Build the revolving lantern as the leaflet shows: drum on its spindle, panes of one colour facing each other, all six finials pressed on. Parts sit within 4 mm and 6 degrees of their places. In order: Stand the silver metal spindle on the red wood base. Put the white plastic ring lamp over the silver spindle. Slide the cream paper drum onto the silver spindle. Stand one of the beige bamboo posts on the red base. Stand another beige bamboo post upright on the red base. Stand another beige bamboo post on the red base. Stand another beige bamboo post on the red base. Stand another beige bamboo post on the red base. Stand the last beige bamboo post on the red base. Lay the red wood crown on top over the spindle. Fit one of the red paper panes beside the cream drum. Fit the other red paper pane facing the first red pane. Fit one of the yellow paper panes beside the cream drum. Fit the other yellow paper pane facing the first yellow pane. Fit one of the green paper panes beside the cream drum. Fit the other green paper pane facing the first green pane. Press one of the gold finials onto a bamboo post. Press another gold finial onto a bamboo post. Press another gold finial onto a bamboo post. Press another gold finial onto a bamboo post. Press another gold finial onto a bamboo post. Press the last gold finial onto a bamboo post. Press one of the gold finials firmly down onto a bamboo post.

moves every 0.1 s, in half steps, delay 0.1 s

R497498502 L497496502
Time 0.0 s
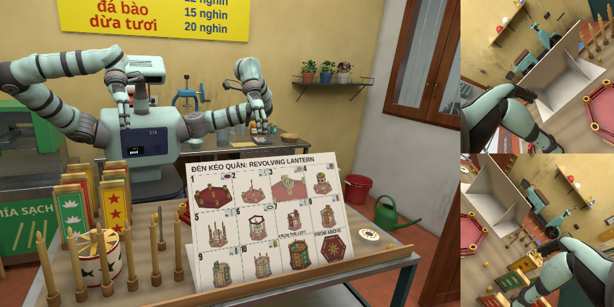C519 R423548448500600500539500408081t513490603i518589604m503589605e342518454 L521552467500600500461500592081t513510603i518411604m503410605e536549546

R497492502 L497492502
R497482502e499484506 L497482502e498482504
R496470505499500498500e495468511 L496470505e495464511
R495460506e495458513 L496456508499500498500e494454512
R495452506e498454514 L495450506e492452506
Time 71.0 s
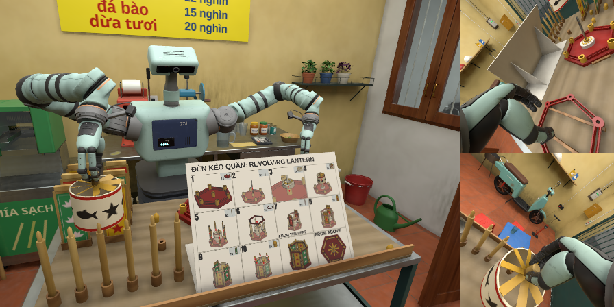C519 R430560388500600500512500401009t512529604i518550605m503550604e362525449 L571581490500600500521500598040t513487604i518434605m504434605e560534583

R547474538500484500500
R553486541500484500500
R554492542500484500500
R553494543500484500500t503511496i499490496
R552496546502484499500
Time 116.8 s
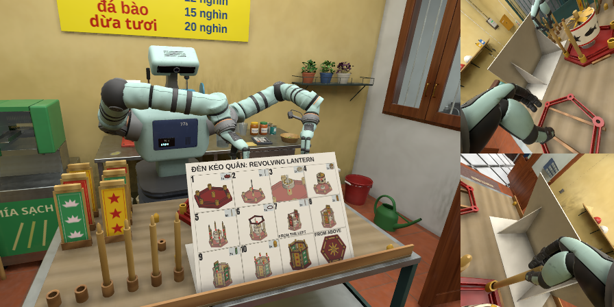C519 R508578439497599489571494429006t513529605i518545605m503550606e419527450 L571582490500600500521500598040t513487604i518434605m504434605e560534583

R498500501
R498502501
R497502502
R497502502
R496504501
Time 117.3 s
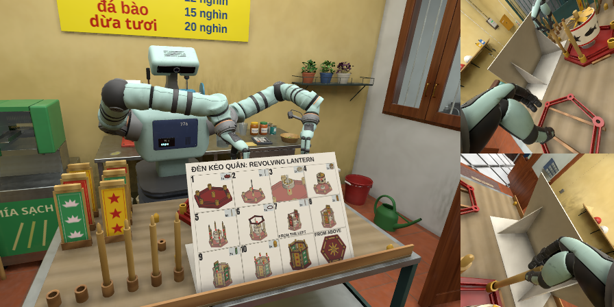C519 R509579439497599489571494429006t513529605i518545605m503549605e419528450 L571581490500600500521500598040t513487604i518434605m504434605e560534583

R496504501
R497502500
R497502500
R494506499
R493508500
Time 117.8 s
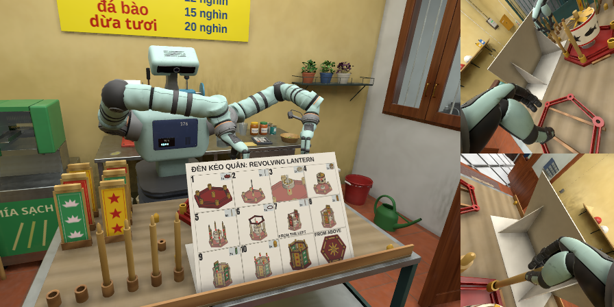C519 R508581439497599489571494429002t512532604i518545605m503547604e419528449 L571582490500600500521500598040t513487604i518434605m504434605e560534583

R496506501t500500501i500503501m500501501
R497506502i500503500
R497494502
Ri500501500
hold
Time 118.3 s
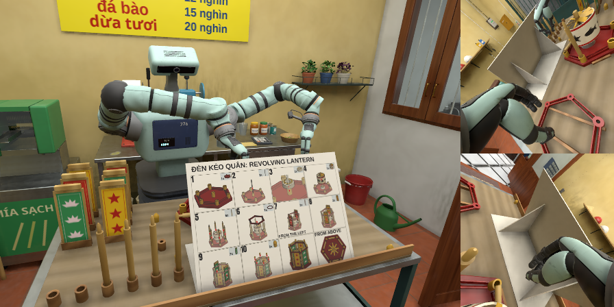C519 R508581439497599489571494429004t512531605i518548605m503548605e419529449 L571582490500600500521500598040t513487604i518434605m504434605e560534583

hold
Rt500500499
hold
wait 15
Rt500497501i500504501m500498499
Rt500486503i499517503m501491490
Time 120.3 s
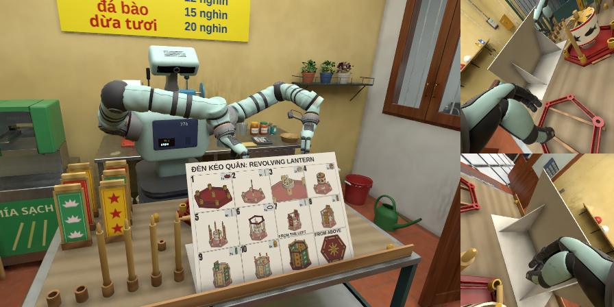C519 R508581439497599489571494429004t512531604i518548605m503548605e419529449 L571582490500600500521500598040t513487604i518434605m504434605e560534583

Rt500474502i497529501m501486474
Rt500464499i497531499m501490466
Rt501471497i496526496m501498468
Rt500481496
Rt500492498
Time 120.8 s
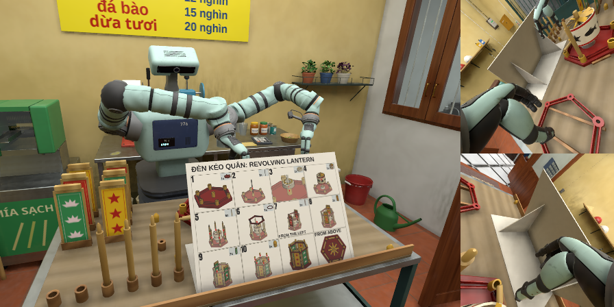C519 R508581439497599489571494429053t513495605i514585605m505536567e419529449 L571582490500600500521500598040t513487604i518434605m504434605e560534583

hold
Rt500501500i499499500
R492496499502502499500t501501500i499500500
R483496497504506499500t500503501i500499500
R472496495507510500500t500503501i500499500
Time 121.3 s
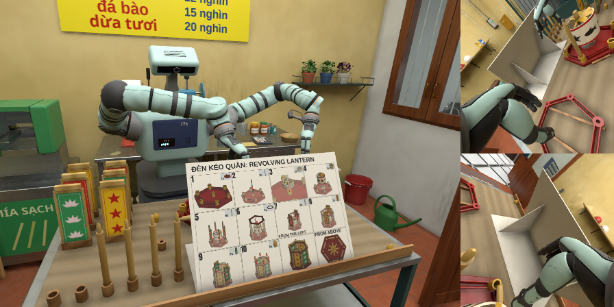C519 R507581439497599490570494428057t513491604i512586605m505537562e417528449 L571582490500600500521500598040t513487604i518434605m504434605e560534583

R463494492510512497500t500504501
R452490488515516497500t500506500i500494500
R443490482518522497500t500506500i500494500
R439492480519524499500t500509500i500494500
R440494481519522499500t500505500i500494500
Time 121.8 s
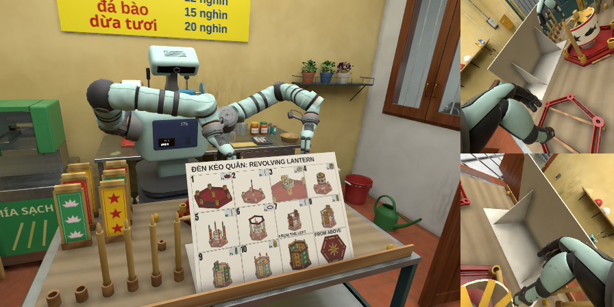C519 R495580435499600503557503418047t513499605i513579605m505537562e406528445 L571582490500600500521500598040t513487604i518434605m504434605e560534583

R444498486520522498500t500508500i500494500
R443502489520522498500t500505500i500494500
R445510492518522497500t500509500i500494500
R447522494518522497500t500503500i500494500
R451534493520520498500t500507500i500494500
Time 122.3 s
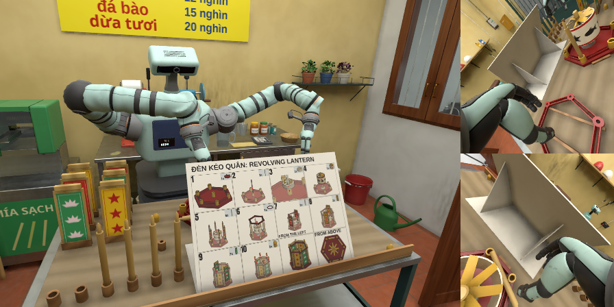C519 R481582431504598521539518410032t513509605i513570605m505537562e393530441 L571582490500600500521500598040t513487604i518434605m504434605e560534583

R455542495520518498500t500502500i500495500
R457548498518518497500t500503500i500495500
R460550499517518496500t500503500i500495500
R470550499515514497500t500504500i500496500
R480550499510508497500t500504500i500497500
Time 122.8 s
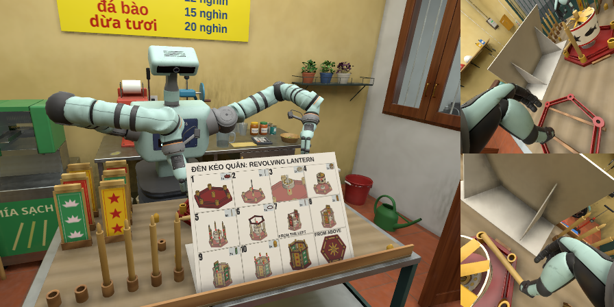C519 R470595430512592537524533409024t513514605i513563605m505537562e383539438 L571582490500600500521500598040t513487604i518434605m504434605e560534583

R488550501506504498500t500501500i500501500
R494546502t500504499i500495499m500500499
R498538504t500503500i500498500m500499500
R498526504t500504500i500497500m500500499
R498514504t500509499i501493499m500500498
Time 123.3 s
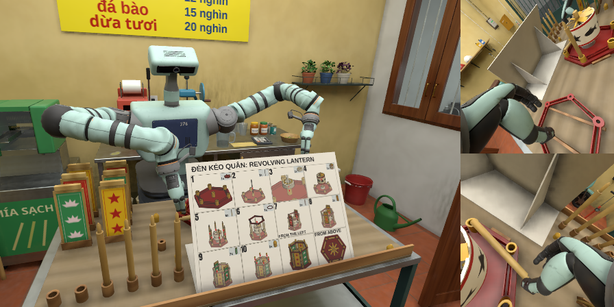C519 R468608431514591540521537409017t513518604i513559605m505536562e383546436 L571582490500600500521500598040t513487604i518434605m504434605e560534583

R498504501t500502500i500498500m500501500
Rt500498500i500502500m500500501
hold
hold
hold
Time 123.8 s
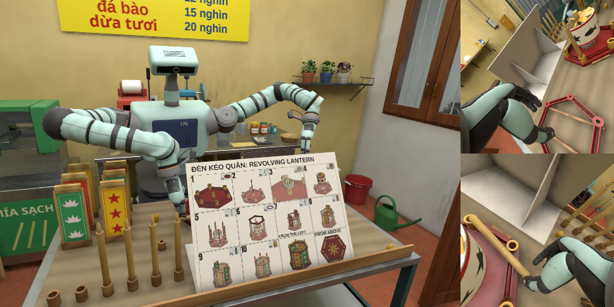C519 R468610431514591540521537409016t513519604i513559605m505536562e383547436 L571582490500600500521500598040t513487604i518434605m504434605e560534583

R497498502
R497502502500502500500
R500506503
R500508503t500504500i500498500
R497508502t500501500i500500501
